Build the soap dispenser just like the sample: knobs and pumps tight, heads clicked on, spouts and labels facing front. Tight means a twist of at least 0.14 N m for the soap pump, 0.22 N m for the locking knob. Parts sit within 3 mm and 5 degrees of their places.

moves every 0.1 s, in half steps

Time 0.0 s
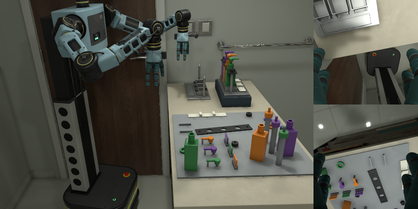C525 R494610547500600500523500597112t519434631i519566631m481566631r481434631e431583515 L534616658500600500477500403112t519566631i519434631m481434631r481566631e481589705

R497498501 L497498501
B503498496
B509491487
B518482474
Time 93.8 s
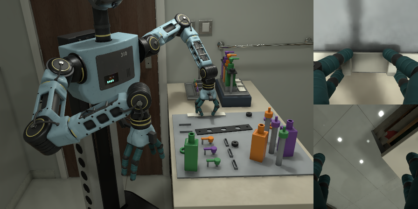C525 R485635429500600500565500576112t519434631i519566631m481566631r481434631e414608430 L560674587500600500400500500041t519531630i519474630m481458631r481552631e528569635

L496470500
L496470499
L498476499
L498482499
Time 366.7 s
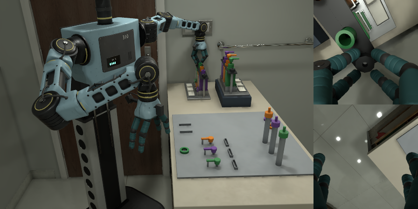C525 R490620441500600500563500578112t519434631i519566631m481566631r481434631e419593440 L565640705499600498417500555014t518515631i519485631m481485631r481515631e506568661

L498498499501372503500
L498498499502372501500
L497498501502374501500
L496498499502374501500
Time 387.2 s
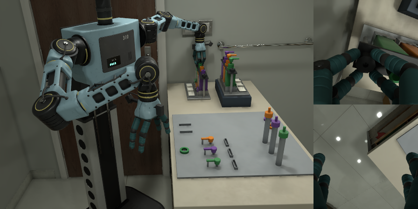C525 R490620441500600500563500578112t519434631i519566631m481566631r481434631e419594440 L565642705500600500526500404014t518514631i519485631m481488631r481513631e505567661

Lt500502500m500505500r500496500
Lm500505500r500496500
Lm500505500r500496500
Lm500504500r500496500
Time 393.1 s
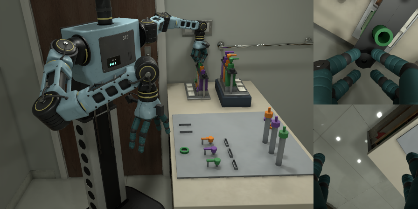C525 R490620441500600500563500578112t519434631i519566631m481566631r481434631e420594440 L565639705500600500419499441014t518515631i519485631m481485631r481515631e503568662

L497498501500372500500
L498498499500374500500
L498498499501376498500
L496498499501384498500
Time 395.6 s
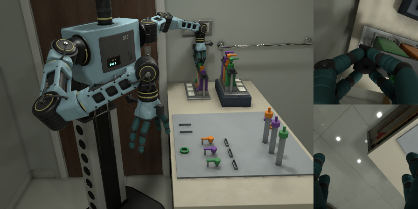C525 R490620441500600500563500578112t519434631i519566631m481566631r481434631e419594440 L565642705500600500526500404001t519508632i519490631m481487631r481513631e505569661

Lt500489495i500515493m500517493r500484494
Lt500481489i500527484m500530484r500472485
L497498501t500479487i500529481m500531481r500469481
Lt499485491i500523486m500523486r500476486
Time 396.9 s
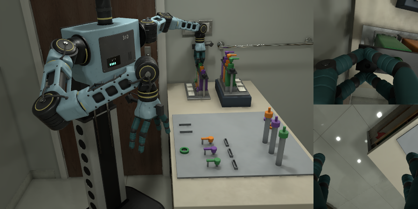C525 R490620442500600500563500578112t519434631i519566631m481566631r481434631e420594440 L565642706500600500513500401000t520503629i519493630m481497628r481503628e505569661

L499498497500524500500
L499498497500526500500
L500498496501526498500
L500498496501522498500
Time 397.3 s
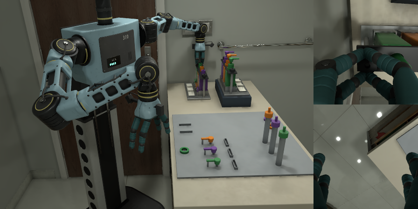C525 R490620442500600500563500578112t519434631i519566631m481566631r481434631e419594440 L565642706499600499498499400000t520503629i519493630m481497628r481504628e506569661

hold
hold
hold
hold
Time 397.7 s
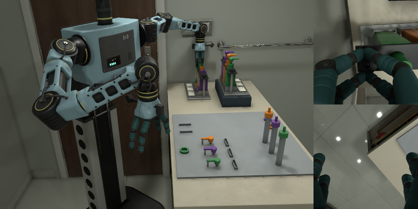C525 R490620442500600500563500578112t519434631i519566631m481566631r481434631e419594440 L565642706500600500492500400000t520502629i519493630m481497628r481504628e505569661

L499498497499506497500
L499498497499512497500
L497498497498518499500
L497498497500520500500
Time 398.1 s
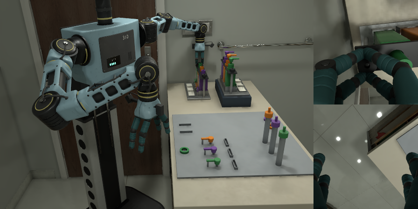C525 R490620442500600500563500578112t519434631i519566631m481566631r481434631e419594440 L565642706500600499486499401000t520502629i519493630m481497628r481504628e505569661

L497498497500520500500
L497498497501518498500
L497498497501518498500
L497498497501518498500
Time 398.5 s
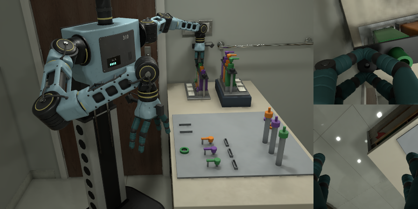C525 R490620442500600500563500578112t519434631i519566631m481566631r481434631e419593440 L565642706500600500476500403000t520502629i519492630m481497628r481504628e505569661

L497498497500520500500
L497498497498518499500
L497500497498514499500
hold
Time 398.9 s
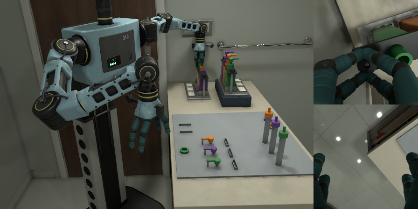C525 R490620441500600500563500578112t519434631i519566631m481566631r481434631e419593440 L565642706500600499468499405000t520502629i519492630m481497628r481504628e506569661

hold
Li500534476
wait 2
L497498497501506498500
L497498497501510498500
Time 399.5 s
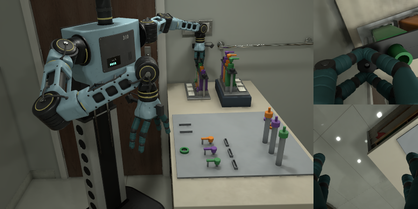C525 R490620441500600500563500578112t519434631i519566631m481566631r481434631e419594440 L565642706500600499466499406000t520502629i519492630m481497628r481504628e506570661

L497498497501514498500
L497500497500516500500r500472480
L496500499500516500500
L496500499500516500500
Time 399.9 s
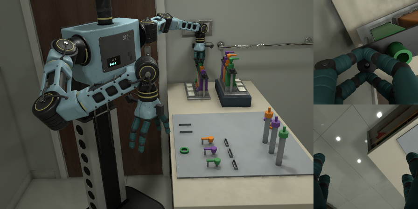C525 R490620441500600500563500578112t519434631i519566631m481566631r481434631e419593440 L565642706500600499459499409000t520501629i519492630m481497628r481504628e505570661

hold
Lm500527480
hold
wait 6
L494500498501506498500
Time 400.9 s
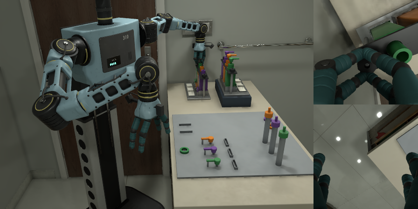C525 R490620441500600500563500578112t519434631i519566631m481566631r481434631e419594440 L565642706500600499456499410000t521501629i519492630m481498628r481504628e506570661

L496500499501512498500
L497500497500514500500
L497500497500516500500
L497500497500516500500
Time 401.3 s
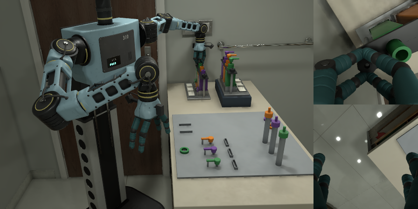C525 R490620441500600500563500578112t519434631i519566631m481566631r481434631e419594440 L565642706500600500451499413000t521501629i519492630m481498628r481504628e505570661

L497498497500516500500
hold
hold
hold
hold
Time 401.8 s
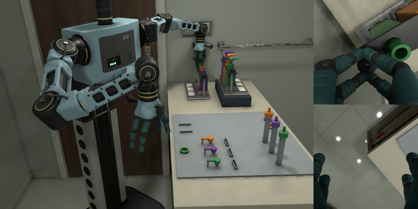C525 R490620442500600500563500578112t519434631i519566631m481566631r481434631e419594440 L565642706499600500446499416000t521501629i519492630m481498628r481505629e506570661

L496498499500500500500
hold
hold
hold
L496498499500500500500
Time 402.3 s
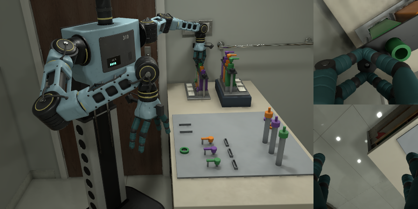C525 R490620441500600500563500578112t519434631i519566631m481566631r481434631e419593440 L565642706499600499447499415000t521501629i519492630m481498628r481505629e506570661

hold
hold
hold
L496498499501494498500t498482488i500533477m500526481r500472480
L495498496501484498500t499490493i500524485m500518488r500481488
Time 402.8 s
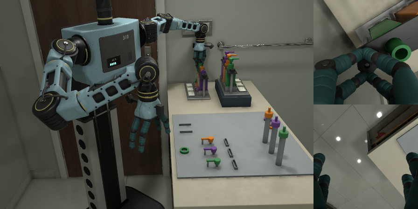C525 R490620441500600500563500578112t519434631i519566631m481566631r481434631e419593440 L565642706499600499448499415000t521501629i519492630m481498628r481504629e506570661

L495498496501474498500t499503499i500507496m500500498r500498498
L497498497501470498500t499512502i500494500m500489502r500509502
L497498497500476500500t499512503i500493501m500489503r500510503
Lt499510503i500493502m500487504r500512504
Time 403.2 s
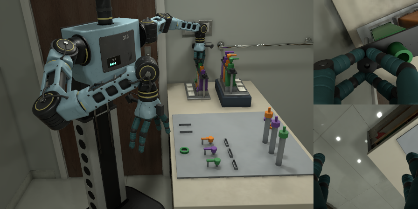C525 R490620442500600500563500578112t519434631i519566631m481566631r481434631e419593440 L565642706500600500461500408005t520510630i519489630m481492629r481506628e505569661

L497498497t499507502i500495501m500490503r500512504
Lt498503500i500498500m500496501r500509502
Lt499500500m500500499r500502501
Lm500502500r500499500
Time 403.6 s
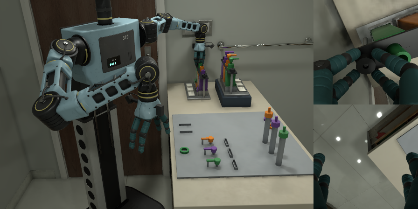C525 R490620441500600500563500578112t519434631i519566631m481566631r481434631e420594440 L565642705499600500463499407015t519516631i519485631m481483632r481517632e505569661

Lt500499500m500502500r500497499
Lm500501500
hold
L498496499
